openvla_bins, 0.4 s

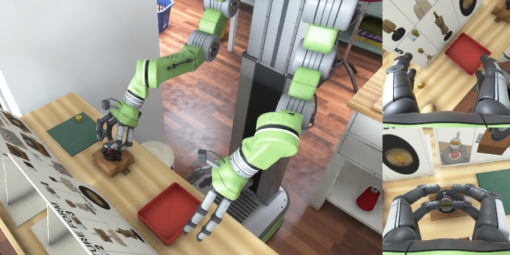R -255 53 956, -53 83 19, -63 -53 57, 18, tips 19 -17 131, 18 17 131, -18 18 131, -18 -18 131. L 11 174 715, -60 64 49, 5 -58 81, 126, tips 18 74 147, 18 -74 147, -18 -74 147, -18 74 147. Base. Camera 781, 1 -73 -68

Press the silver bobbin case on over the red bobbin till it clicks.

125 132 129 128 129 127 37 128 128 128 128 128 128 128 128 128 128 129 128 128 128 128 128 128 128 255 128 128 128 128 128 128 128 128 128 128 128 128 128 128 128
